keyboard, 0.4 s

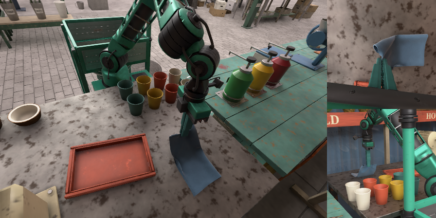R 122 456 348, 1 100 -4, 33 -4 -94, 3. Camera 558, 7 70 71, 100 -10 0

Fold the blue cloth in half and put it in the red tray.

> d13 r75 s23 i1 e15 x3
